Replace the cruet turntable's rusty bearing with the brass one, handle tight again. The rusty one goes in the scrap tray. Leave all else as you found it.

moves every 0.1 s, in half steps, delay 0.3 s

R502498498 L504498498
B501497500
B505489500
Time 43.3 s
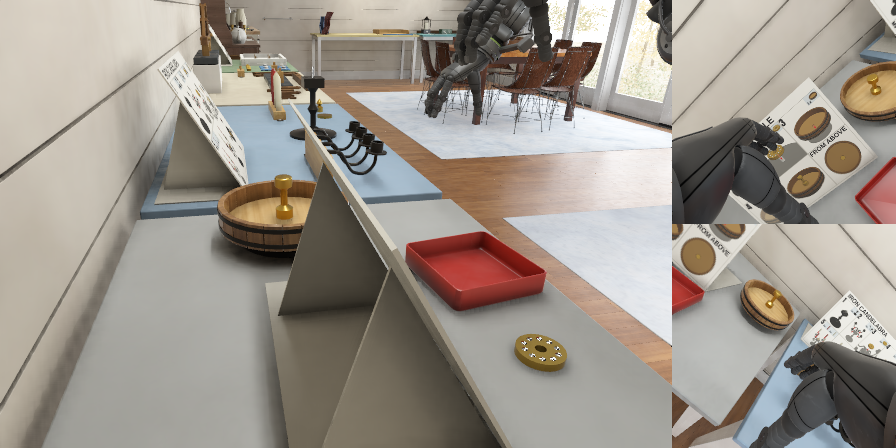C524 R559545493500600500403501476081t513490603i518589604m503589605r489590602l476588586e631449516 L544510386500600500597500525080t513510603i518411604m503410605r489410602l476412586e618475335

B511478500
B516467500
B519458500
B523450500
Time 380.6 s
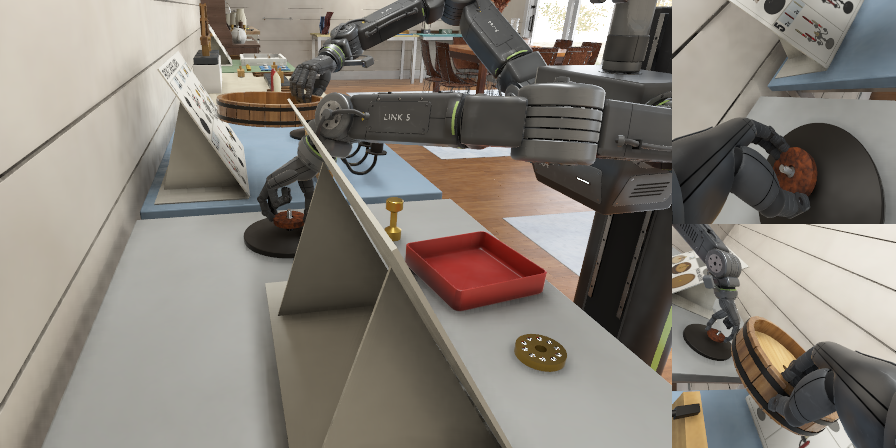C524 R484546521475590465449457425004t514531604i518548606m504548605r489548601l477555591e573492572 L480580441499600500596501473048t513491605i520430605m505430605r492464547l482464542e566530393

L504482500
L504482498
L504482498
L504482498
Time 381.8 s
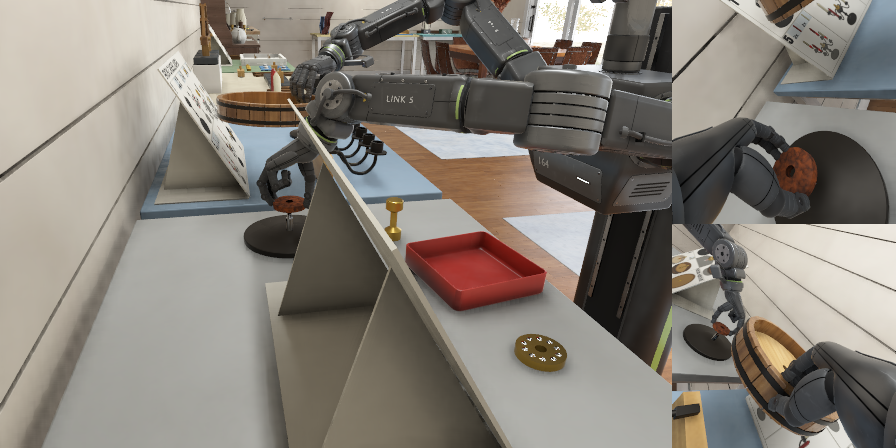C524 R484546521475590465449457425004t514531604i518548606m504548605r489548601l477555591e573492572 L480574440499600500596501473048t513491605i520430605m505430605r492464547l482464542e566526393

L512488502
L520480504
L528470504
L534464504
L540464502500500498500
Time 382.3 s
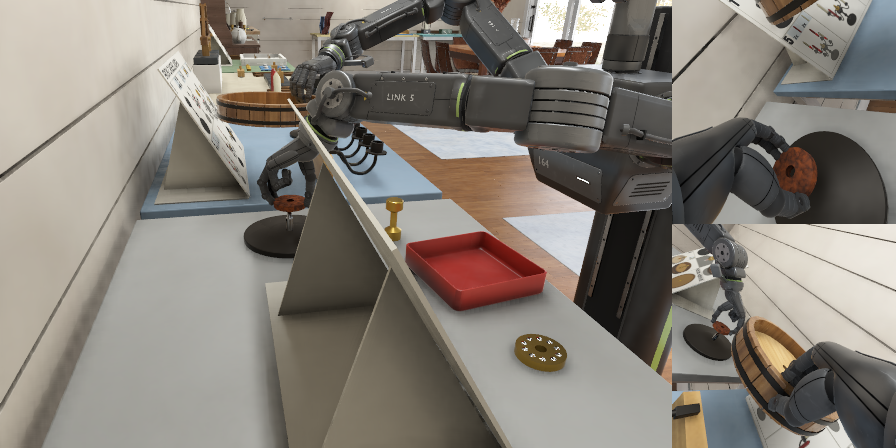C524 R484546521475590465449457425004t514531604i518548606m504548605r489548601l477555591e573492572 L482572441499600500596501473048t513491605i520430605m505430605r492464547l482464542e567525392

L544466498
L550474496500502498500
L554478496
L562482492e530480464
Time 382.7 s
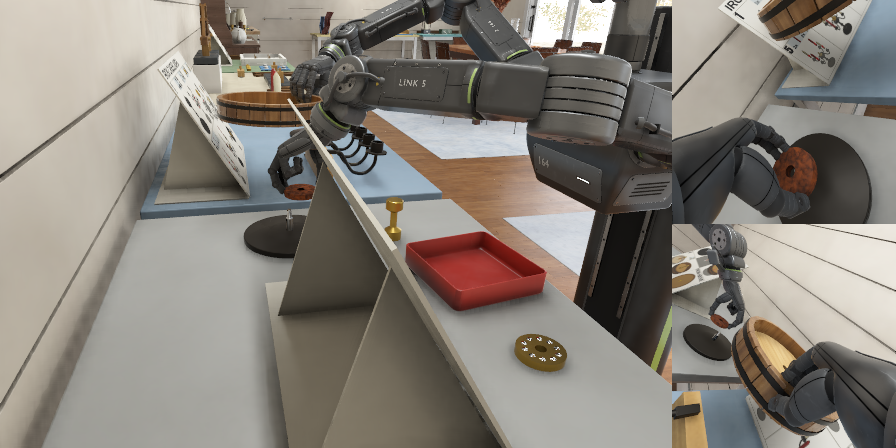C524 R484546521475590465449457425004t514531604i518548606m504548605r489548601l477555591e573492572 L487567441499600500596501473048t513491605i520430605m505430605r492464547l482464542e570522389

L568486486
L574486478
L578488474500502498500
L578488470
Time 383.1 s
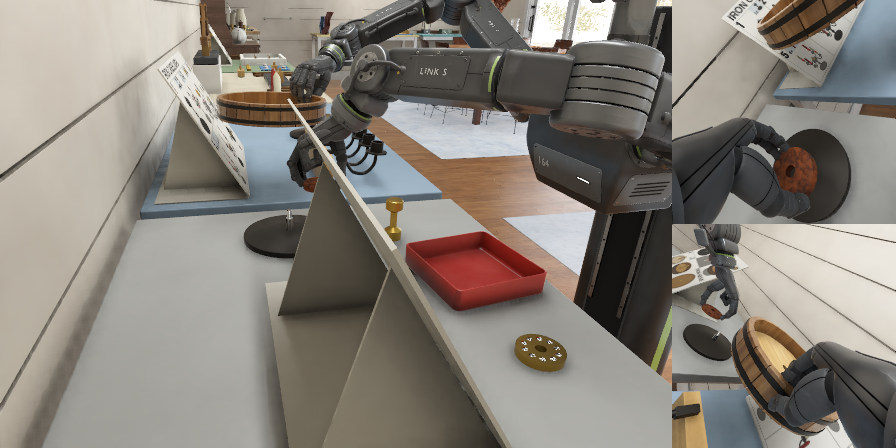C524 R484546521475590465449457425004t514531604i518548606m504548605r489548601l477555591e573492572 L497564440499600500596501472048t513491605i520430605m505430605r492464547l482464542e575518382

L578490468500504500500e554492450
L580492464
L582494462500504498500
L582496460
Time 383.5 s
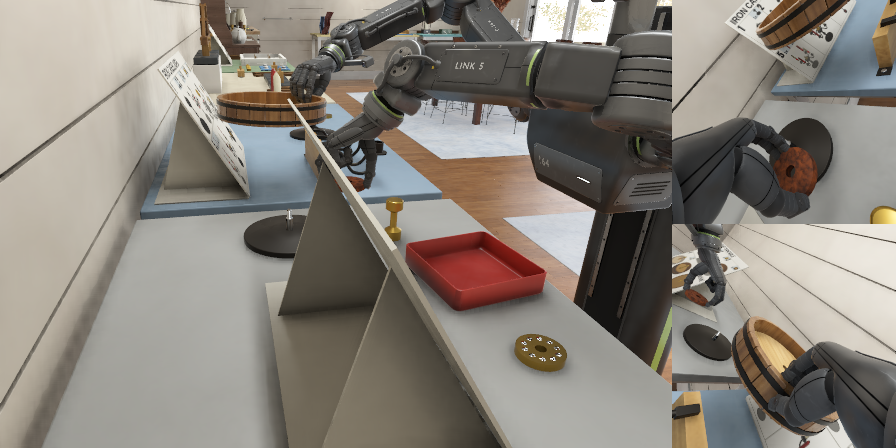C524 R484546521475590465449457425004t514531604i518548606m504548605r489548601l477555591e573492572 L508563435499600500596501472048t513491605i520430605m505430605r492464547l482464542e583516374

L582498460500504498500
L584502458
L586508456500504498500
L586512452500506498500e580522452
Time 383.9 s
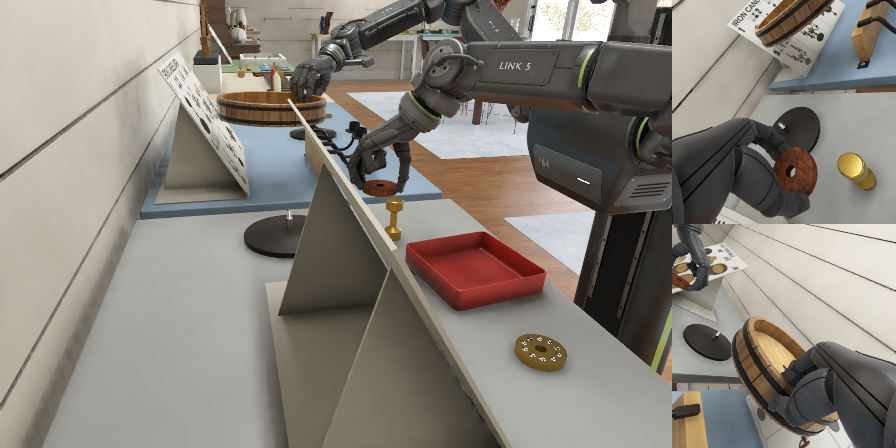C524 R484546521475590465449457425004t514531604i518548606m504548605r489548601l477555591e573493572 L520563429499600500595501470048t513491605i520430605m505430605r492464547l482464542e593517365

L582516448
R504494500 L578520448500506498500
L572524452
L564528456500504498500
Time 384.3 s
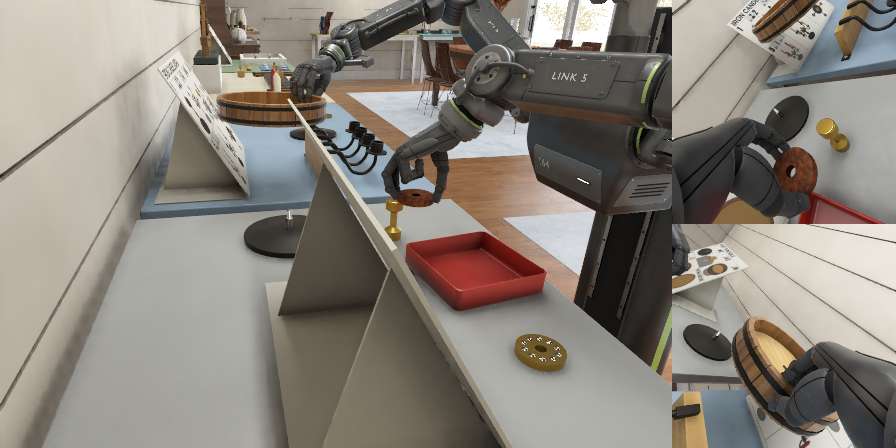C524 R484546521475590465449457425004t514531604i518548606m504548605r489548601l477555591e573493571 L535565420499600500594501467048t513491605i520430605m505431605r492464547l482464542e606520356

L554530462
L544530468
L534530474500502500500
L522536480
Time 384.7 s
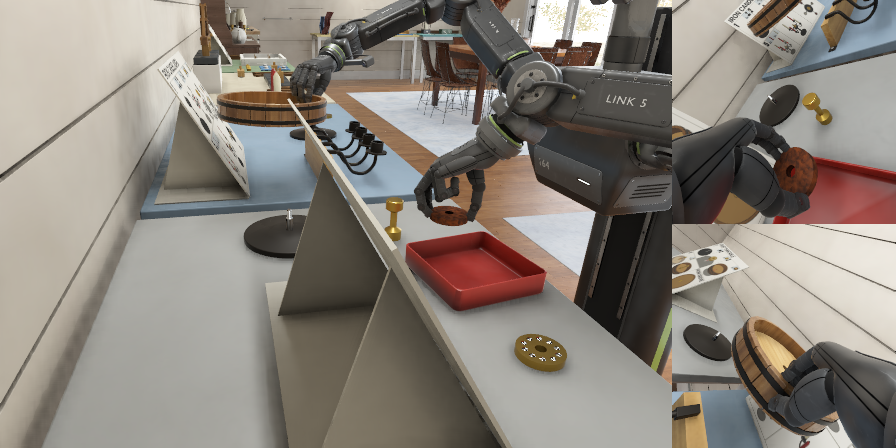C524 R484546521475590465449457425004t514531604i518548606m504548605r489548601l477555591e573493571 L544569414499600500594501465048t513491605i520430605m505431605r492464547l482464542e618527351

L514542486
L510546490e508514496
L508548492
L508548494i497513499m501511498
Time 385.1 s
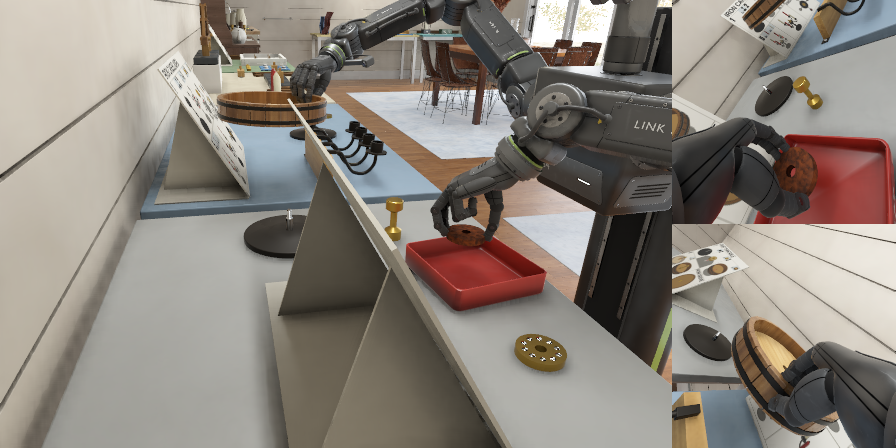C524 R484546521475590465449457425004t514531604i518548606m504548605r489548601l477555591e573493571 L548575410499600500593501465048t513491605i520430605m505431605r492464547l482464542e624531349

L508544496
L506530498
hold
L504504500500500500500
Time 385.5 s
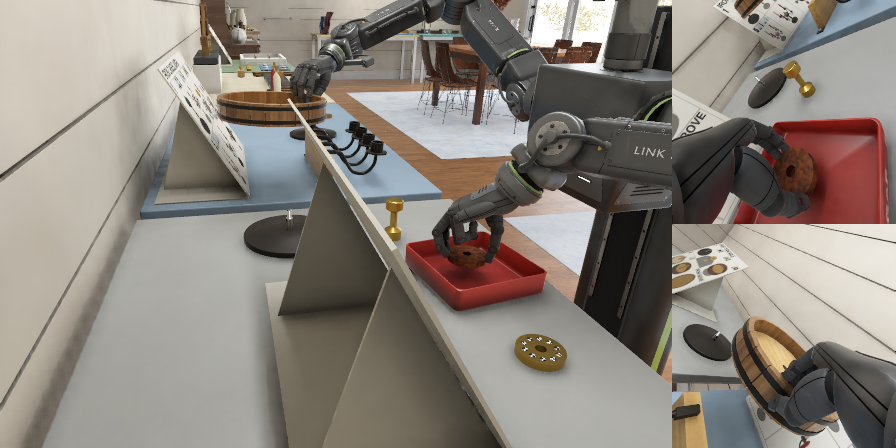C524 R484546521475590465449457425004t513531604i518548606m504548605r489548601l477555591e572492572 L549583409500600500593500464048t513491605i519430606m506430605r492464547l482464542e625534348

hold
hold
L502496500
L502498500
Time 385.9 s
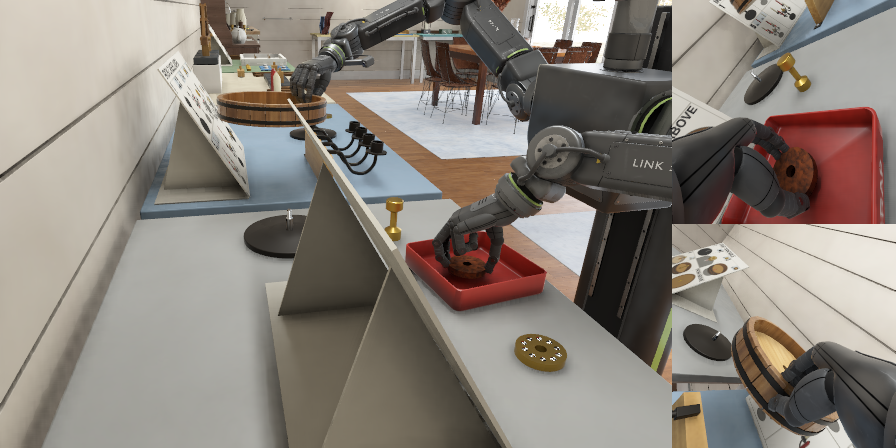C524 R484546521475590465449457425004t513531604i518548606m504548605r489548601l477555591e572492572 L549585409500600500593500464048t513491605i519430606m506430605r492464547l482464542e625534348

L502502500
L502506500
L502506500
L502506498
L502506500
L504506500
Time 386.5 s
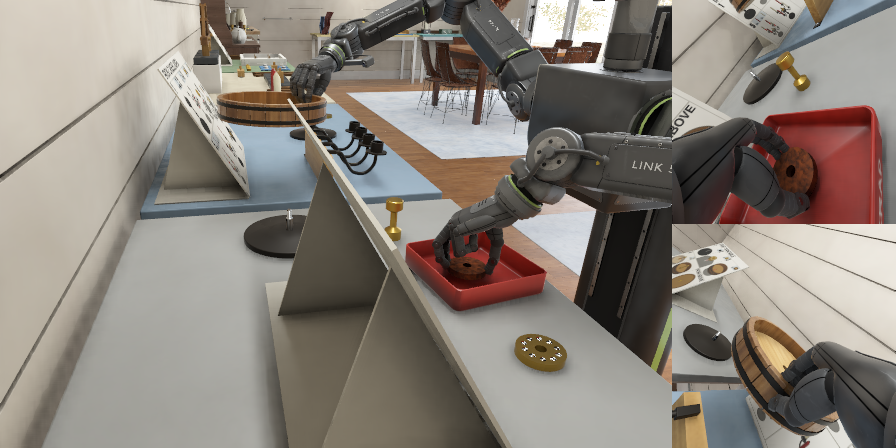C524 R484546521475590465449457425004t513531604i518548606m504548605r489548601l477555591e572492572 L549586409500600500593500464048t513491605i519430606m506430605r492464547l482464542e625535348

L504506500
L504508500
L502498500
hold
